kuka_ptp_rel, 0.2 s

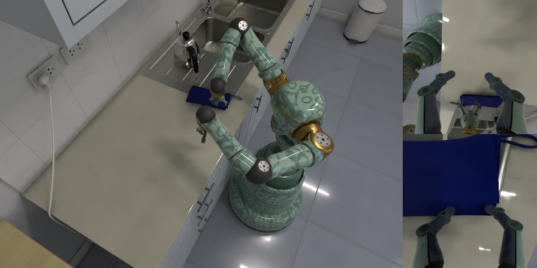R joints -20 134 26 132 -67 73 90, 298 -224 877, -14 -22 -97, -84 55 0, 38, tips 0 -25 97, 0 24 96. L joints 112 17 -82 85 -69 95 38, 411 -27 957, -11 -17 -98, 84 -55 0, 38, tips 0 25 96, 0 -24 97. Torso joints 243. Camera 602 537 1869, -15 -53 -84, -96 28 0

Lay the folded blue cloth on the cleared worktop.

R: PTP_REL {A1 -2.24, A2 0.23, A3 -0.90, A4 0.58, A5 -2.48, A6 -2.19, A7 1.45}
R: GRIP(38.0)
